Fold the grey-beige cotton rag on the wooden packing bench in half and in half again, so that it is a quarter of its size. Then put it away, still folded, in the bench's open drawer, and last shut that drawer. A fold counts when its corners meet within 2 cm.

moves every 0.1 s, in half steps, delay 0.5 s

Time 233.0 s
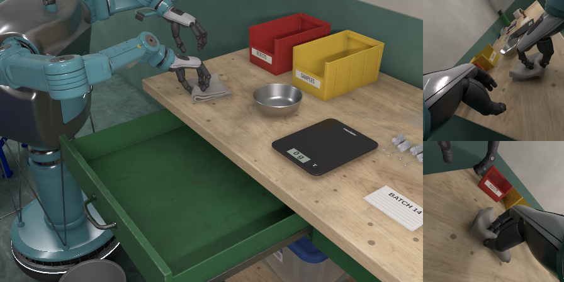C534 R487669579524597508590475534016t515530625i521560627m504563626e416621503 L482652617523597491409525533044t515483625i521424625m504423625e454630700

Ri499486495
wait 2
R503486497
R505468496
R508440493
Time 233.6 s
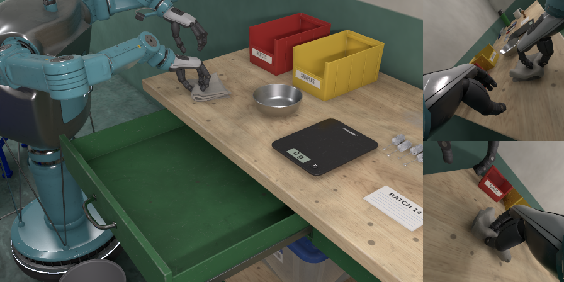C534 R487669579524597509590475535010t515535624i521559626m505561625e416622503 L482652617523597491409525533044t515483625i521424625m504423625e454630700

R509418492500500497500
R512408492e488454505
R510412494e491452508
R509428495
R506446498
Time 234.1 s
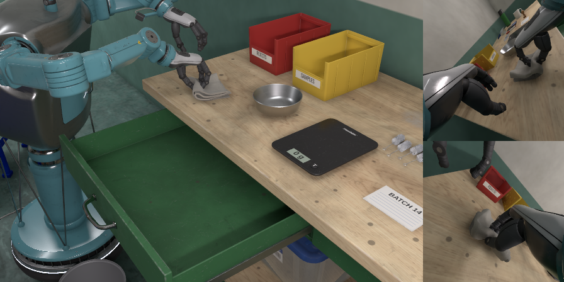C534 R488665578523597508591476535010t515535624i521559626m505560625e415620504 L482652617523597491409525533044t515483625i521424625m504423625e454630700

R504470499
hold
hold
hold
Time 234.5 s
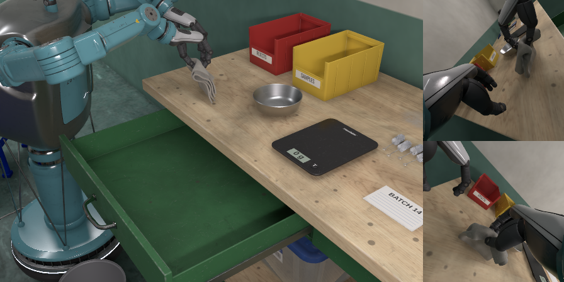C534 R490647577524597508590475535010t515535624i521559626m505560625e413611505 L482652617523597491409525533044t515483625i521424625m504423625e454630700

hold
hold
hold
hold
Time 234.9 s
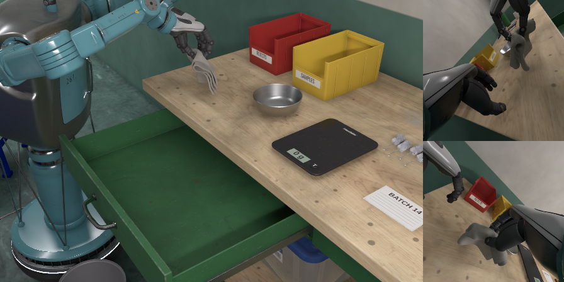C534 R490641576524597508590475535010t515535624i521559626m505560625e413608506 L482652617523597491409525533044t515483625i521424625m504423625e454630700

hold
hold
hold
R500500476502508499500
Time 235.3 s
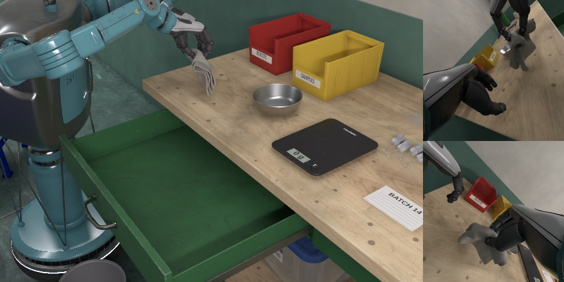C534 R490641576524597508590475535010t515535624i521559626m505560625e413608506 L482652617523597491409525533044t515483625i521424625m504423625e454630700

R499500450500516497500
R499502422500522497500
R497502405500528497500
R498502393500532497500e456506461
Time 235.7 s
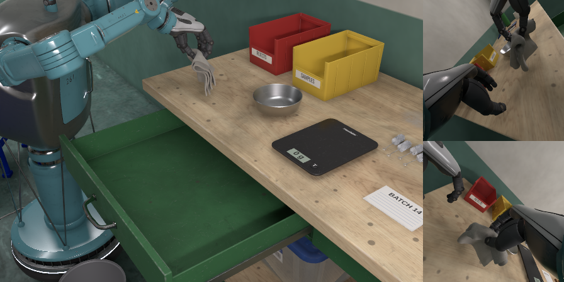C534 R490641576524597508590475535010t515535624i521559626m505560625e413608506 L482652617523597491409525533044t515483625i521424625m504423625e454630700

R497502392500532497500e457506466
R500500392500532497500e456506467
R498502391499532498500
R498500391499534498500
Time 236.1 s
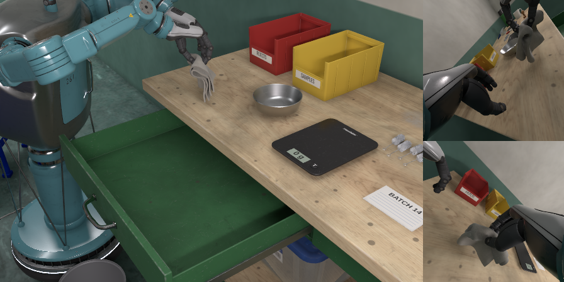C534 R490641564526596506593473523010t514535624i521559626m505560625e409610501 L482652617523597491409525533044t515483625i521424625m504423625e454630700

R498502391500534497500t504514496
R500504392499534496500
R501506394499534496500e473512484
R500514402499534496500e480508489
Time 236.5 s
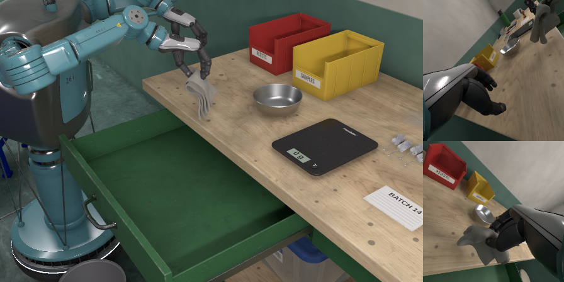C534 R490642542529596500596471501009t513535623i521558626m505560625e400611493 L482652617523597491409525533044t515483625i521424625m504423625e454630700

R500526411500534497500
R499550422499528498500
R500572429499518498500
R503590442499512498500
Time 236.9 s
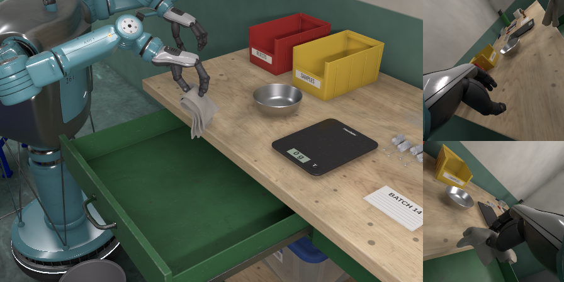C534 R490642518530595492593469478009t511535624i521557626m505561625e392615488 L482652616523597491409525533044t515483625i521424625m504423625e454630700

R502598456499510498500
R501604467499512498500e502532496
R501604470500512497500e507530499
R500598479500508497500e504532499
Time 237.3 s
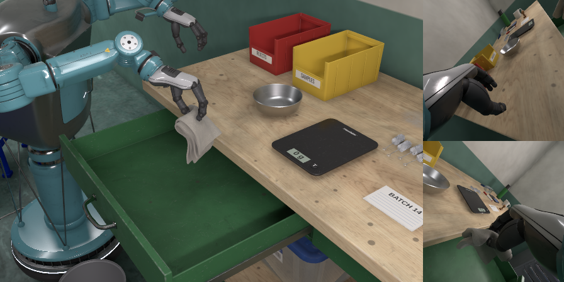C534 R490650500529595486585468459009t510535623i521557625m505561625e389618485 L482652617523597491409525533044t515483625i521424625m504423625e454630700

R495592485497506497500e508534501
R487582500e502532499
R476574512497500497500e495530497
R460552524498500494500e481524493
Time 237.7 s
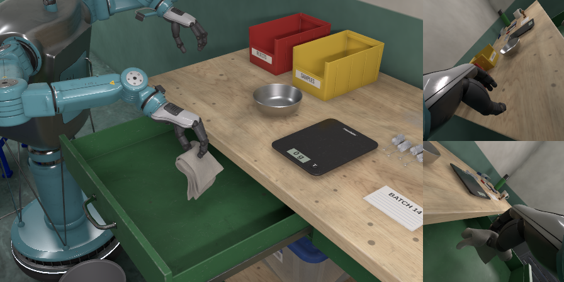C534 R490671491529594483581467452009t509535623i521556625m505561626e387626483 L482652617523597491409525533044t515483625i521424625m504423625e454630700

R445532534496500493500e470516489
R440524538496500493500
R442526537496500493500
R445528534496502495500
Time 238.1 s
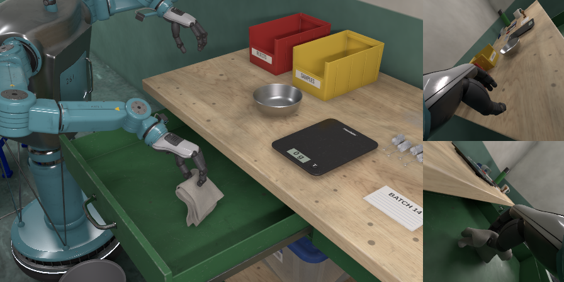C534 R488689489530594481579465450009t509535623i521556625m505561626e389633483 L483652617523597491409525533044t515483625i521424625m504423625e454630700

R448530532497502497500
R455530528497500497500
R461530525
R467528520
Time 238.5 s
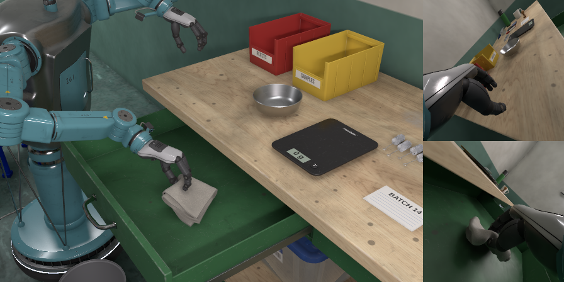C534 R477697496535591479577459451009t509535623i521556625m505561626e384637482 L482652617523597491409525533044t515483625i521424625m504423625e454630700

R472524516
R484514512
R494506505
hold
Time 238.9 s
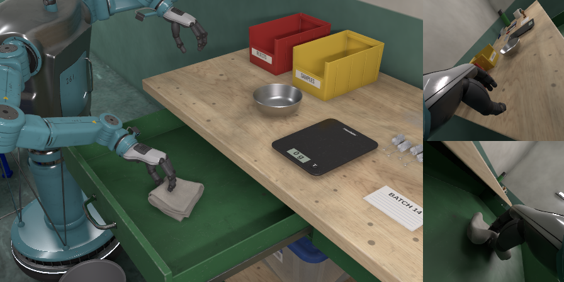C534 R467703502537590476576456452009t509535623i521556625m505561626e380641481 L482652617523597491409525533044t515483625i521424625m504423625e454630700

hold
hold
Rt507512497i499492497m500496498
R502498499t506500499i500503499m499504499
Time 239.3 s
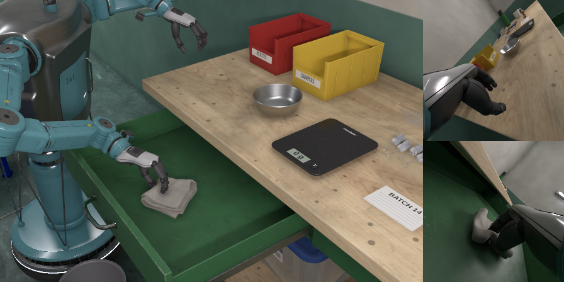C534 R463706505537590476576456452009t509535623i521556625m505561626e379643481 L482652617523597491409525533044t515483625i521424625m504423625e454630700

R502496499t506487501i500515500m499512500e503492500
R500496500t505483501i500519500m500514500
R500496500t503483501i500518500m500513500
R500494500t501491500i500509500m500506500
R498478501501500502500i500502500
R495460504504500505500
R493444504505500506500t500501500
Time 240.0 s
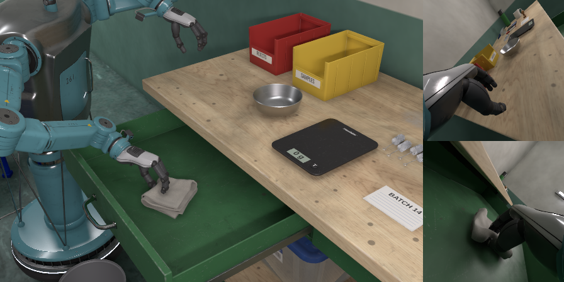C534 R463706505537590476576456452017t513531624i521561625m504565625e379643481 L482652617523597491409525533044t515483625i521424625m504423625e454630700

R493438504504500507500t500501500
R494444502502500506500
R494456502501500504500
R497476503
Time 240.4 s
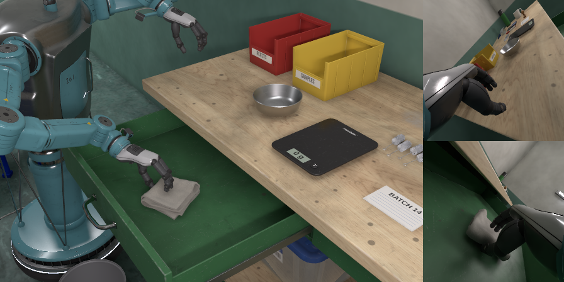C534 R463704505537590477576456452046t515517624i521578625m504577625e379642481 L482652616523597491409525533044t515483625i521424625m504423625e454630700

R498492501501500502500
hold
hold
hold
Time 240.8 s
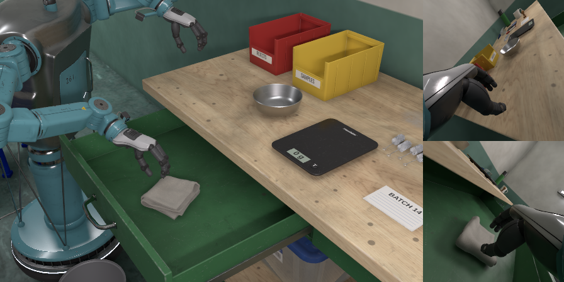C534 R461692506533592479578461451044t515517624i521577625m504577625e374638479 L482652617523597491409525533044t515483625i521424625m504423625e454630700

R498522491505500506500t500498500i500501500m500501500
R496544483509500513500
R492552478510500515500
R493546482509500513500
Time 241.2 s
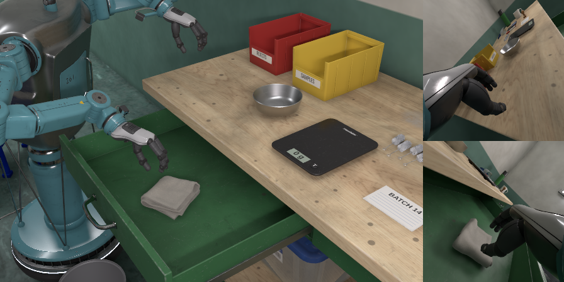C534 R460689506532593480579463451044t515517624i521577625m504577625e373637479 L482652617523597491409525533044t515483625i521424625m504423625e454630700

R495528488506500510500
R499510496
hold
hold
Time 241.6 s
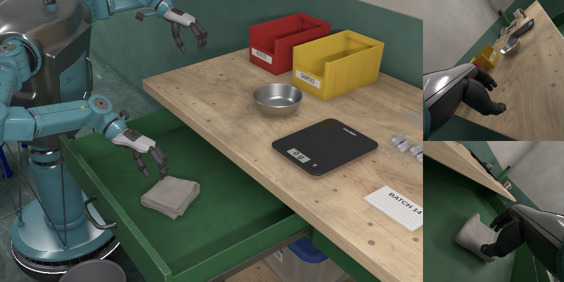C534 R460695504526595484581469449046t515516624i521577625m504578625e373637479 L482652617523597491409525533044t515483625i521424625m504423625e454630700

R500510500
R500528500
R500536500
R498530501
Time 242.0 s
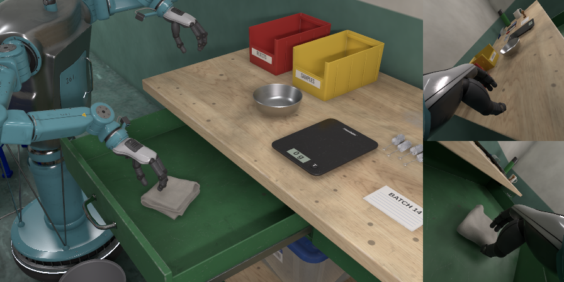C534 R458700502520597488582476448047t515516624i521577625m504578625e372638479 L482652617523597491409525533044t515483625i521424625m504423625e454630700

R498520501
R500512500
R502510499
hold
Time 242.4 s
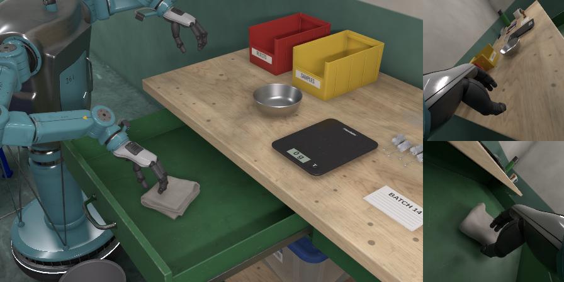C534 R458704502520597487582476448047t515516624i521577625m504578625e372639479 L482652617523597491409525533044t515483625i521424625m504423625e454630700

hold
R500508500
hold
Rt500500501
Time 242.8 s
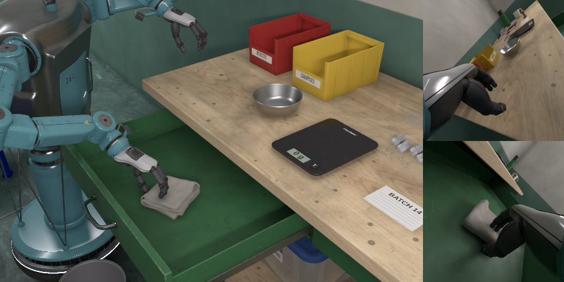C534 R458707503521597487582476448047t515516624i521577625m504578625e374640479 L482652617523597491409525533044t515483625i521424625m504423625e454630700

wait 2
Rt501505500i500495500m500495500
hold
R499506498t501505500m500495500
Rt501505500i500495500m500495500
Rt500505500i500495500m500495500
Rt500505500i500495500m500495500
R500506500t500505500i500495500m500495500
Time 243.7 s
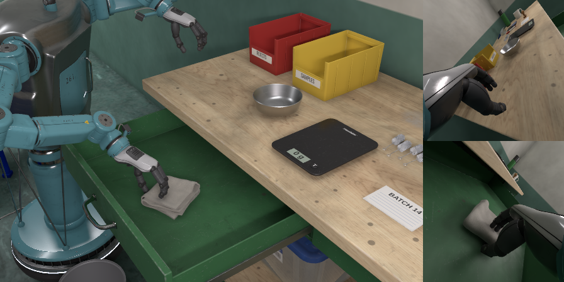C534 R458707503520597488582476448046t514516625i521577625m504577625e374640479 L482652617523597491409525533044t515483625i521424625m504423625e454630700

R500506500t500505500i500495500m500494500
R500506500t500505500i500495500m500494500
R499508498t500505500i500494500m500494500
Rt500505500i500494500m500494500
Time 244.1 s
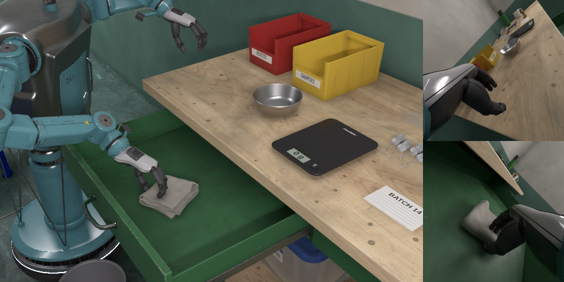C534 R458707503521597488582476448034t515522625i521571625m504571625e374640479 L482652617523597491409525533044t515483625i521424625m504423625e454630700

Rt500505499i500493499m500493499
R499508498t500506499i500493499m500493499
Rt500506499i500493499m500498499
Rt500505500i500494500
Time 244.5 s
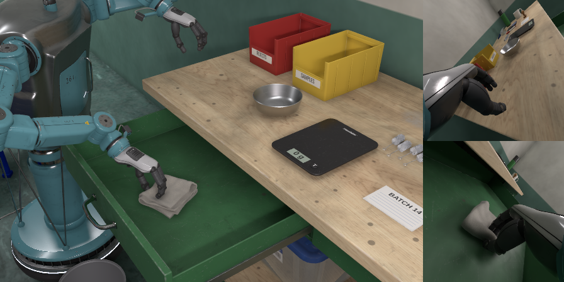C534 R459707503521597487582476448025t515526625i521567626m504566626e374640480 L482652617523597491409525533044t515483625i521424625m504423625e454630700

Rt500505500i500498500
R498510501t500506500i500499499
hold
Rt500508497i500491497m500497499
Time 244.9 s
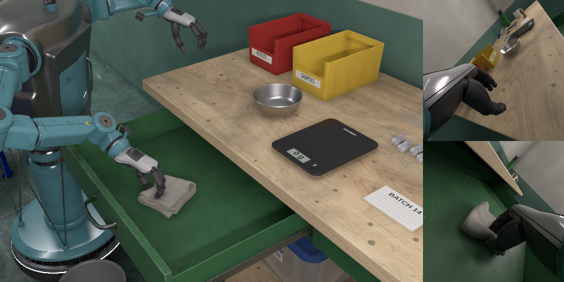C534 R459707502521597487582475448015t515531624i521561626m504561626e374640480 L482652617523597491409525533044t515483625i521424625m504423625e454630700

R497508500t501513495i499486496m500495498
Rt501517494i499484496m500494498
hold
Ri499486495
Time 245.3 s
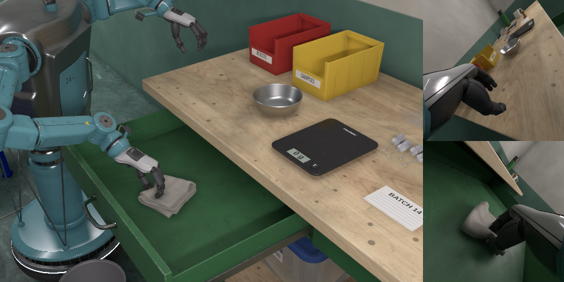C534 R459707502521597487582475448013t515533625i521561626m504561625e374640480 L482652617523597491409525533044t515483625i521424625m504423625e454630700

Rt502516494
Rm501495498
Rt502517494
hold
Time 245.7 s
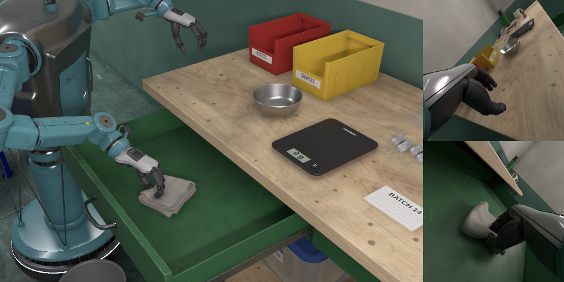C534 R459707502521597487582475448009t515535624i521559626m504561625e374640480 L482652617523597491409525533044t515483625i521424625m504423625e454630700

hold
R506490495500500500500
R513476491
R527454485499500498500
R536438480
R544430475497500497500
R553434470496500495500
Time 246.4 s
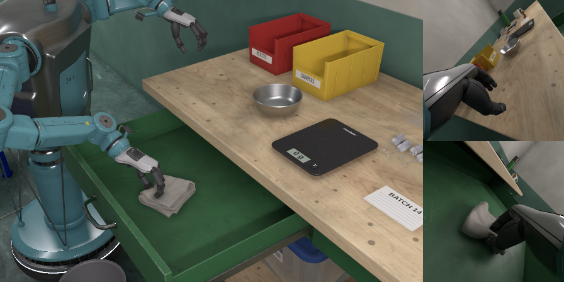C534 R459707502521597487582475448009t515535624i521558626m505560625e374640480 L482652617523597491409525533044t515483625i521424625m504423625e454630700

R561444466498500494500
R565452462496500493500
R567458461496500493500e533484508
R564464464495500494500e538482510
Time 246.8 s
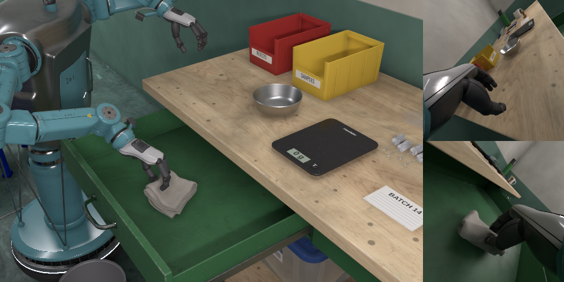C534 R465697499522597486582474449008t515535624i521558626m505560625e374638479 L482652617523597491409525533044t515483625i521424625m504423625e454630700

R552472471496500495500
R537482479496500495500
R521490487499500496500
hold
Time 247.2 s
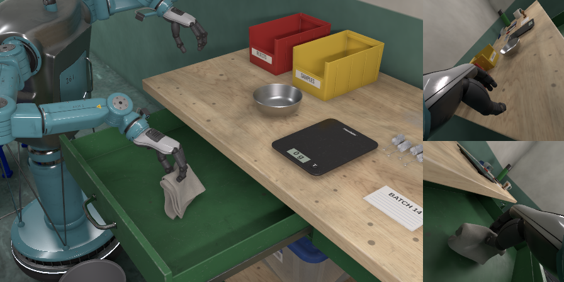C534 R478686491526595484581469449008t515536624i521558626m505560625e379636480 L482652617523597491409525533044t515483625i521424625m504423625e454630700

hold
hold
hold
hold
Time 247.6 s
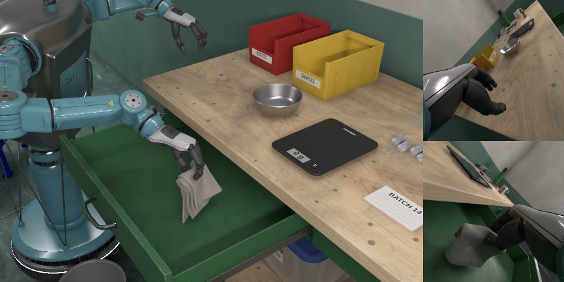C534 R488680486529594482580466450008t515536624i521558626m505560625e385633482 L482652617523597491409525533044t515483625i521424625m504423625e454630700

hold
hold
hold
hold
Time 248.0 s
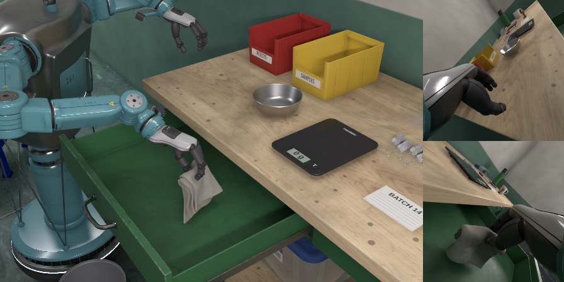C534 R488680485529594482579466450008t515536624i521558626m505560625e386633482 L482652617523597491409525533044t515483625i521424625m504423625e454630700

hold
hold
hold
hold
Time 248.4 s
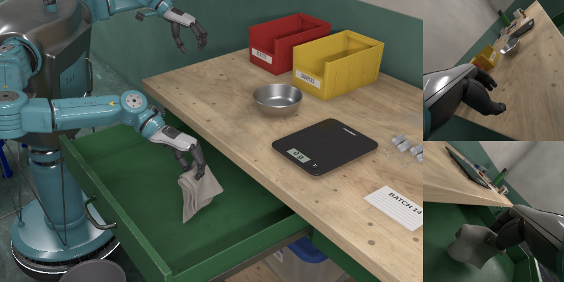C534 R488680486529594482579466450008t515536624i521558626m505560625e386633482 L482652617523597491409525533044t515483625i521424625m504423625e454630700

hold
hold
hold
hold
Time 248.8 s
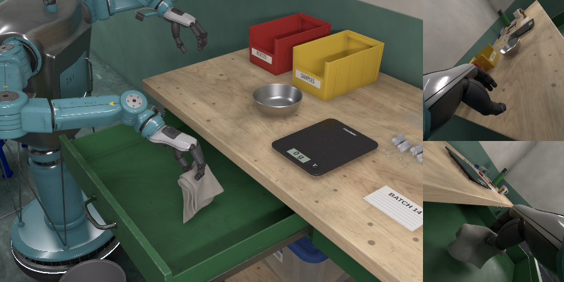C534 R488680485529594482579466450008t515536624i521558626m505560625e386633482 L482652617523597491409525533044t515483625i521424625m504423625e454630700

hold
R498520501
R494544502499500498500
R487564503
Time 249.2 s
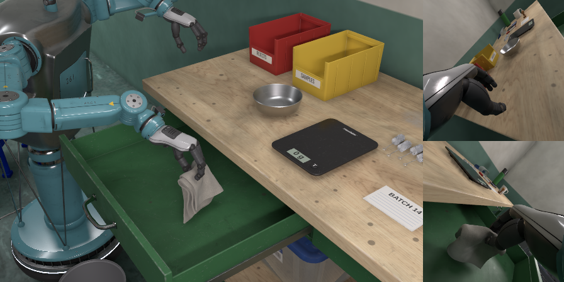C534 R488680485529594482579466450008t515536624i521558626m505560625e386633482 L482652617523597491409525533044t515483625i521424625m504423625e454630700

R478566508497500497500
R459550517
R443532526499500496500
R438522529
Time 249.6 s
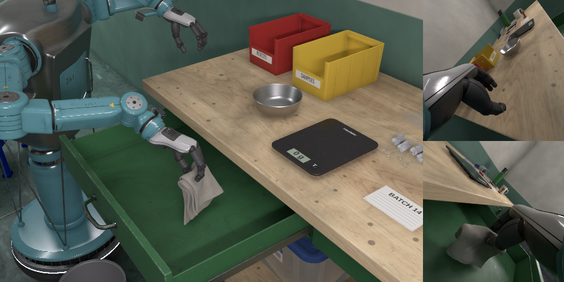C534 R488683486529594482579465450008t515536624i521558626m505560625e386633482 L482652617523597491409525533044t515483625i521424625m504423625e454630700

R443524528e471500494
R448528526e479504497
R451530523e479508497
R456532522
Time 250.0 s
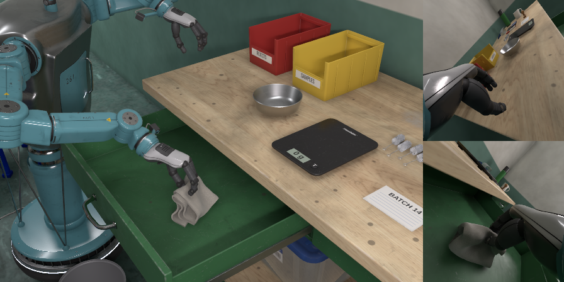C534 R482695488531593481579463450008t515536624i521558626m505560625e383638482 L482652617523597491409525533044t515483625i521424625m504423625e454630700

R462530520
R469528519
R473524515
R485516510
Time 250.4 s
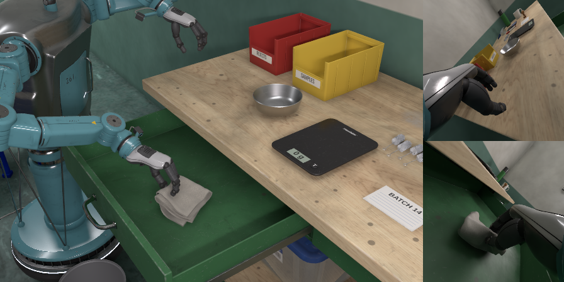C534 R470700494532593480578462450008t515536624i521558626m505560625e376640480 L482652617523597491409525533044t515483625i521424625m504423625e454630700

R494506502
hold
hold
R509482495504500502500
